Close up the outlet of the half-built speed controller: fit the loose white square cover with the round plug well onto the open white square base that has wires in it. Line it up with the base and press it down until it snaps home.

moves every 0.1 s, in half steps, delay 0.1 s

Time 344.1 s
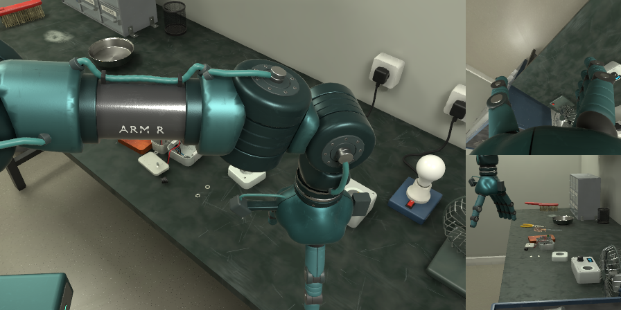C544 R529638342500600500494500600126t500424645i535574647m512574647r488574647l465574647

hold
R497504512500504500500t500503500i500496500m500496500r500496500l500496500
R495510533500508500500t500507500i500493500m500493500r500493500l500493500
R491516561500514500500t500510500i500490500m500490500r500490500l500490500
R489524586500520500500t500510499i500490499m500490499r500490499l500490499
R486530603500526500500t500509499i500496499m500496499r500496499l500496499
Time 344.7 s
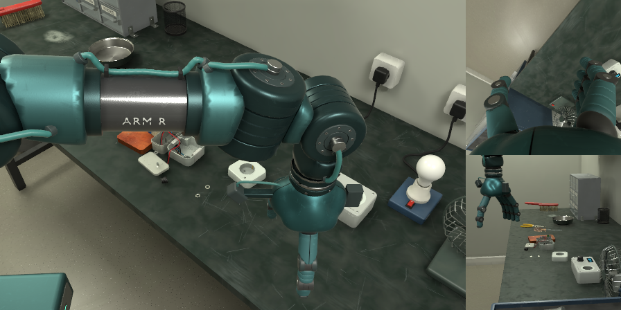C544 R528640349500600500501500600115t500432645i535565647m512565647r488565647l465565647

R486532608500528500500i500496500m500496500r500496500l500496500
R485532606500526500500t500500499i500497500m500497500r500497500l500497500
R485534606502526499500t500500499
R486534608502526499500t500502500
R485536606502526499500i500498500m500498500r500498500l500498500
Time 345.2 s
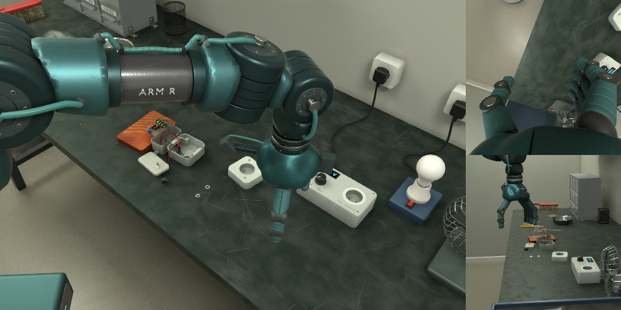C544 R524648376500600500524500597103t500437644i535558647m512558647r488558647l465558647

R485536606500526500500t500510502i500495501m500495501r500495501l500495501
R484538604500526500500t500501500i500499500m500499500r500499500l500499500
R486540603503526501500t500501500i500501500m500501500r500501500l500501500
R486540603503526501500
R486542603502526499500
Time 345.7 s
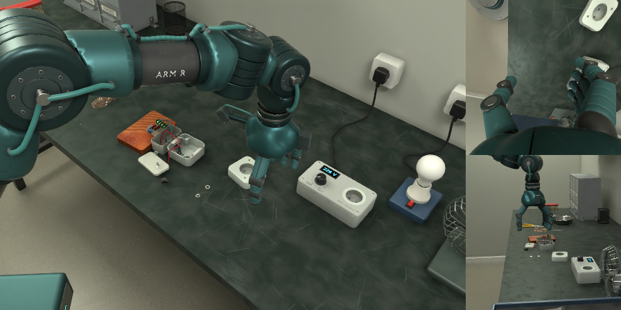C544 R520658401500600500545500589098t500441645i535557647m512557647r488557647l465557647

R486546603500526500500
R487548601500526500500
R487550601500526500500
R486554599502528499500
R486558594502528499500
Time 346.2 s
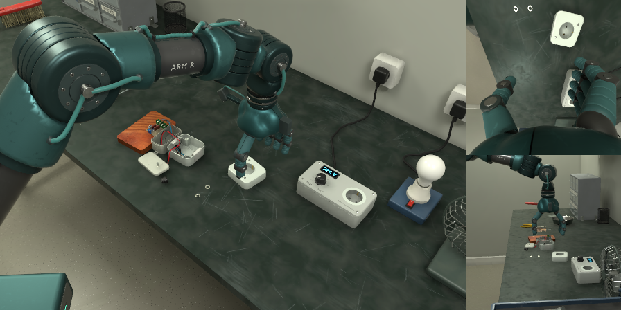C544 R516669426500600499564501577099t500440645i535558647m512558647r488558647l465558647

R487566587502524499500
R487574583502518499500
R492572563502512499500
R494564545
R498548521
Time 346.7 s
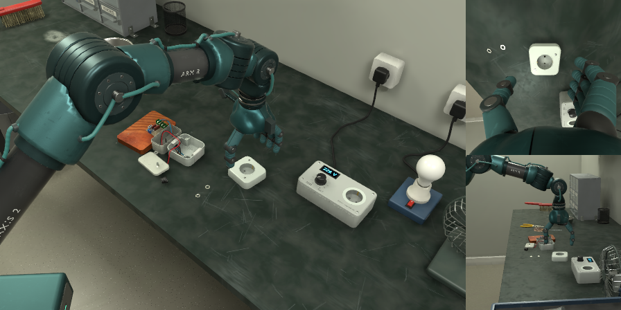C544 R514686446500600500575500566099t500440645i535558647m512558647r488558647l465558647

R498530510
R499516503
R500508500
hold
hold
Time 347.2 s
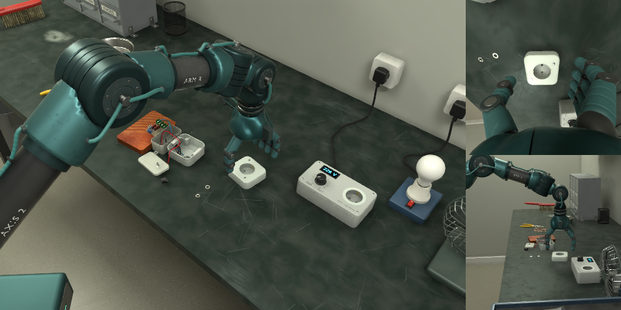C544 R513692448500600500576500565099t500440645i535558647m512558647r488558647l465558647

hold
R501520497t500502500i500498500m500498500r500498500l500498500
R501540493t500504500
R501552493t500516501i500494501m500494501r500494501l500494501
R501546497t500502500i500498500m500498500r500498500l500498500
R500534500t500502500i500496500m500496500r500496500l500496500
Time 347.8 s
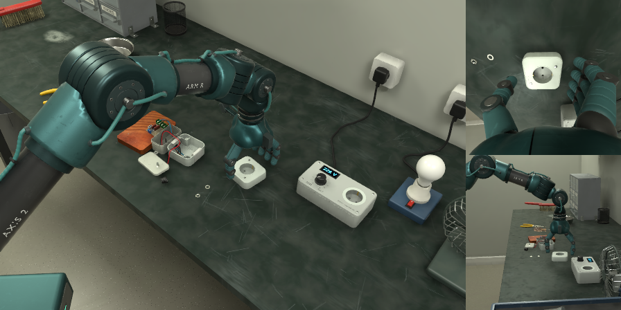C544 R514698447500600500576500566093t500444645i535556647m512556647r488556647l465556647

R500522500t500498499i500496499m500496499r500496499l500496499
Rt500500499
R500506500t500502499i500498500m500498500r500498500l500498500
Rt500505500i500497500m500497500r500497500l500497500
Rt500499499i500498500m500498500r500498500l500498500
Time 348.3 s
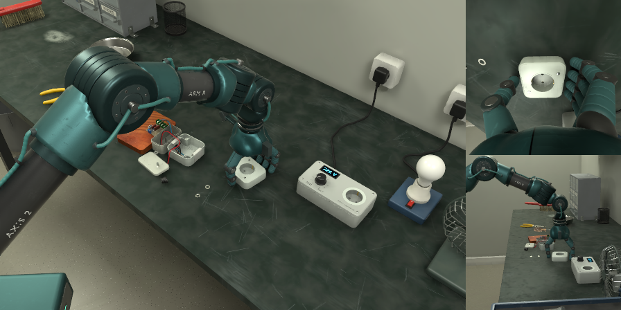C544 R514703447500600500576500566085t500447645i535550646m512550646r488550646l465550646

Rt500502500i500495500m500495500r500495500l500495500
Rt500505500i500494500m500494500r500494500l500494500
Rt500509500
Rt500511500i500495500m500495500r500495500l500495500
Ri500495500m500495500r500495500l500495500
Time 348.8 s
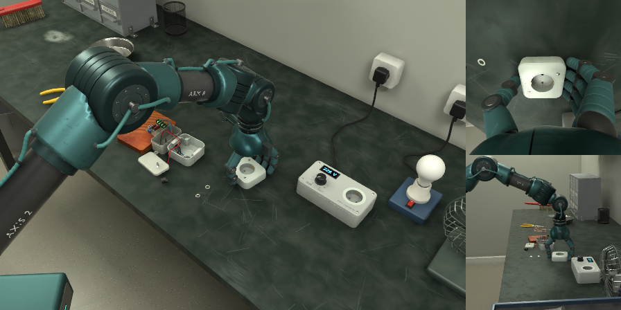C544 R514703447500600500576500566075t500451644i535544646m512544646r488544646l465544646

Rt500504500i500497500m500496500r500496500l500497500
Rt500518499i500493500m500490500r500491500l500493500
Rt500531494i500488499m500485499r500485499l500489499
Rt500534493i500487499m500484499r500485499l500488499
Rt500537491i500485498m500481498r500481498l500486498
Rt500535491
Rt500534492r500482498l500487498
Rt500533493i500486498m500482498
Rt500531493i500487498m500483498r500483498l500488498
R498498501t500530494l500489499
R498486501m500484498r500484498
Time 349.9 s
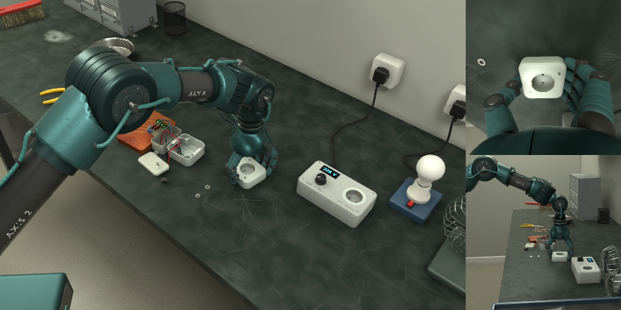C544 R514703447500600500576500566069t500455644i535540646m512542647r488542647l465538646

R497472503
R489454509500498500500t500530494i500488499
R478444519500494500500
R461442535500488500500
R447450547498484501500
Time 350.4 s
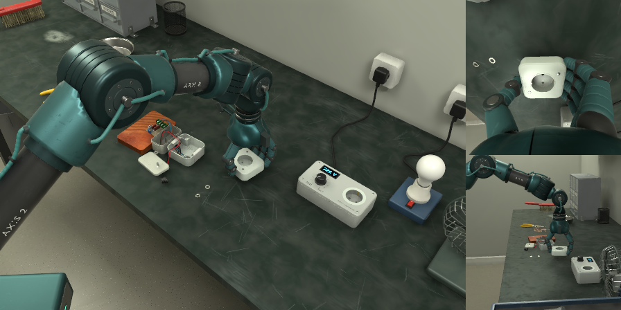C544 R511695449500600501574499567069t500455644i535539647m512542647r488542647l465538647

R433464560500482500500
R428482564500480500500
R424500566500480500500
R430512563500480500500
R442520551501486502500
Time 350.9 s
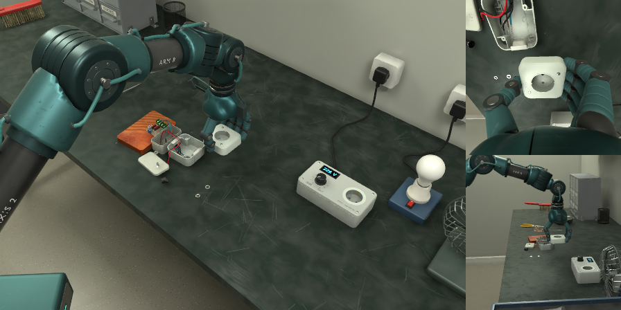C544 R497688461500600500564500576069t500455644i535539647m512542647r488542647l465538647

R458520537501492502500
R475516522
R484510514
R494506505
hold
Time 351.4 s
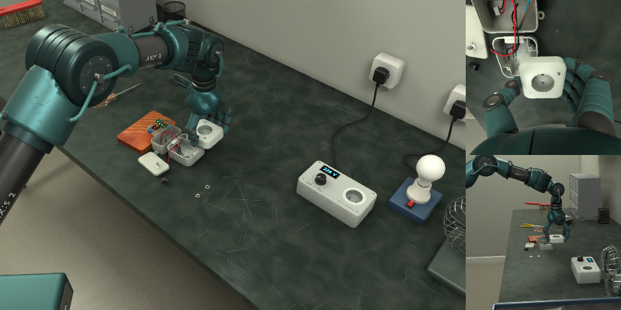C544 R486692471500600500558500582069t500455644i535539647m512542647r488542647l465538647

hold
R501500502
hold
hold
hold
R497506499
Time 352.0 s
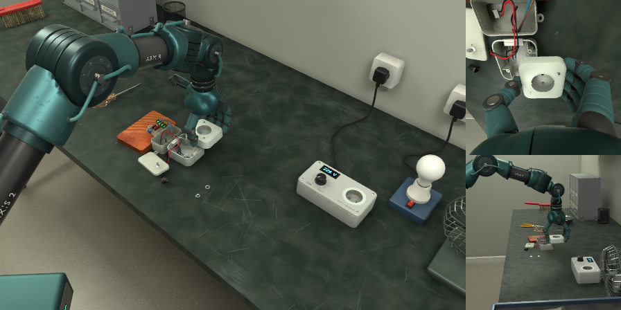C544 R485692471500600501558500582069t500455644i535539647m512542647r488542647l465538647

R495512498
R489514494
R483510492
R477504489
R474500488
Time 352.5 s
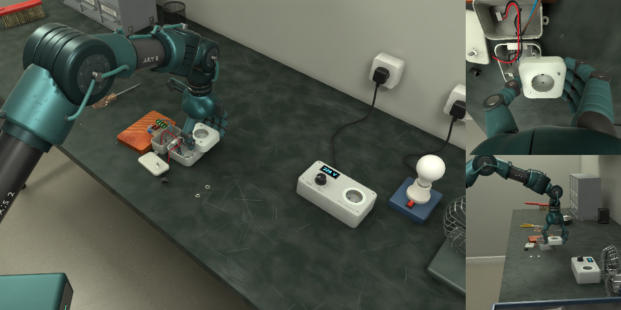C544 R483695470500600501558500582069t500455644i535539647m512542647r488542647l465538647

R471498485
R472500487
R474500486
R476500487
R480500489
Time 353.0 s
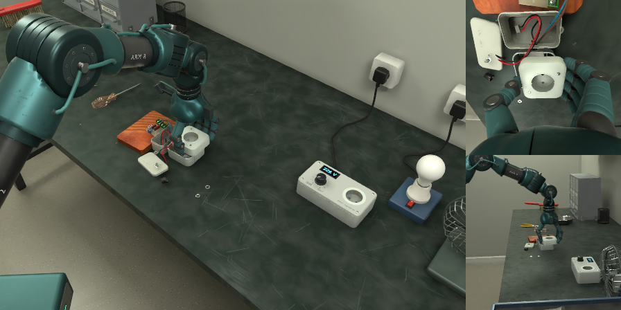C544 R476695467500600501558500582069t500455644i535539647m512542647r488542647l465538647

R483498492
R491500495
hold
hold
hold
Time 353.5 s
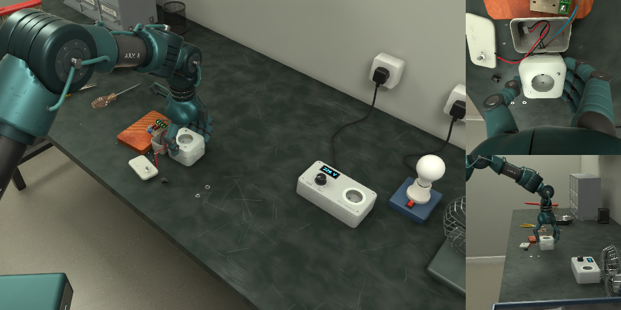C544 R474695465500600501558500582069t500455644i535539647m512542647r488542647l465538647

R500502500
R500506500
R500510500
R500512500
R500512500
hold
R500506500
R499500498
R499496498
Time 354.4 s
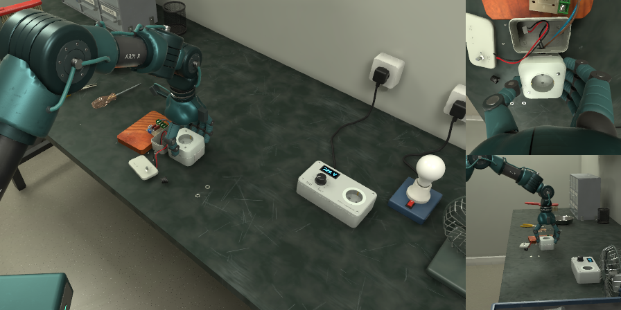C544 R474695465500600501558499582069t500454644i535539647m512542646r488542646l465538647

R500492500t500529495i500489499r500485499l500490499
hold
hold
R500498500
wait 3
R500504500
R500508500t500523497i500492499m500489499r500489499l500493499
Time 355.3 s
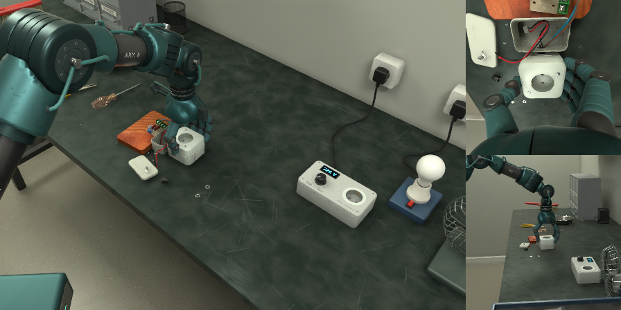C544 R474694465500600500558500582069t500454644i535539647m512542647r488542647l465538647

R500508500t500508500i500497500m500496500r500496500l500497500
Rt500499500i500501500m500501500r500501500l500501500
hold
Ri500501500m500501500r500501500l500501500
Rt500499500i500501500m500501500r500501500l500501500
Rt500498500i500503500m500503500r500503500l500503500
Rt500494500i500509500m500506500r500506500l500509500
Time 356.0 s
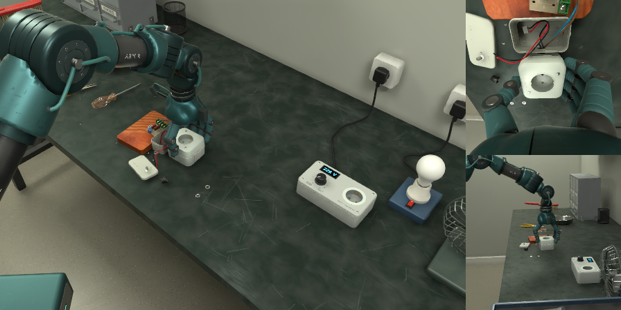C544 R474695465500600501558500582074t500452644i535541647m512544647r488544647l465540647

Rt500494500i500508500m500505500l500510500
Rt500496500l500507500
Rt500499500r500501500
Rt500501500
R500498500i500501500m500501500r500501500l500501500
R500490500t500497500i500504500m500505500r500505500l500505500
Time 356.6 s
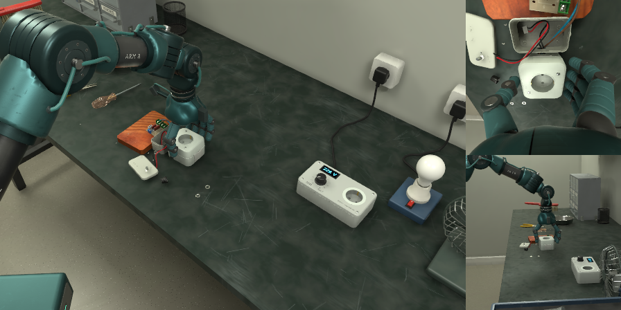C544 R474695465500600501558500582083t500448644i535549647m512549647r488549647l465549647

R499476498t500493500i500508500m500508500r500508500l500508500
R498458496t500490500i500510500m500510500r500510500l500510500
R497444495
R492428488
R487424482
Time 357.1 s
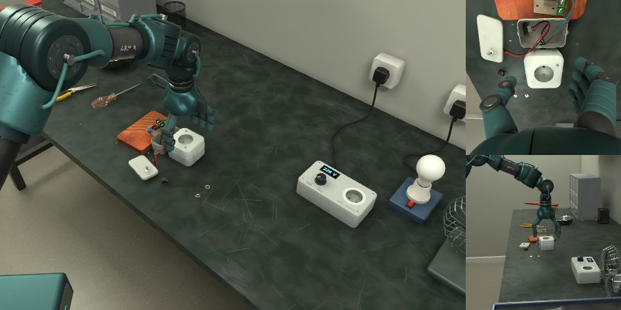C544 R473686464500600501558500582100t500441645i535559647m512559647r488559647l465559647

R485432476
R486454478
R491474484
hold
hold
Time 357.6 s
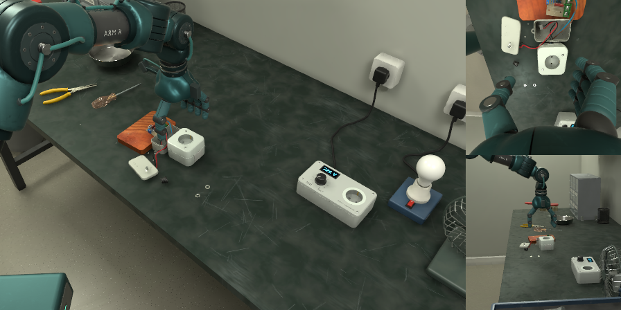C544 R470674460500600501558499582103t500439644i535559647m512559647r488560647l465559647

hold
hold
hold
hold
hold
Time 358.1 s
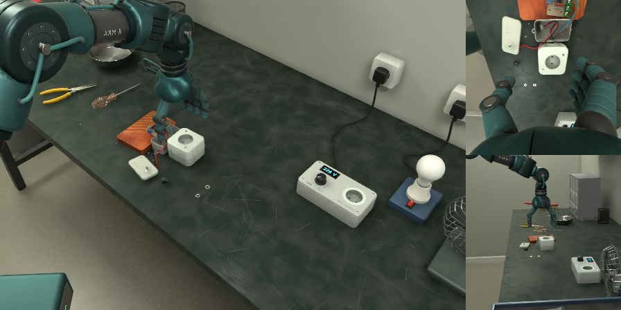C544 R470674460500600501558500582103t500439644i535559647m512559647r488560647l465559647

hold
hold
hold
hold
hold
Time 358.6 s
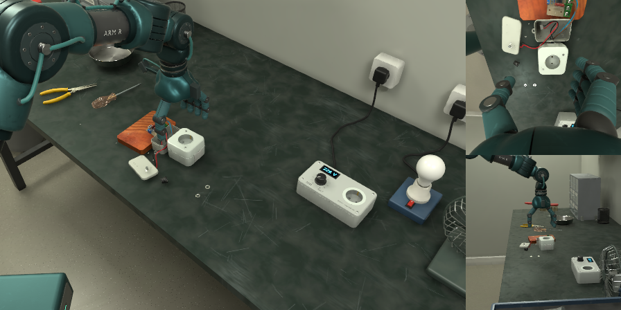C544 R470674460500600501558500582103t500439644i535559647m512559647r488560647l465559647

done
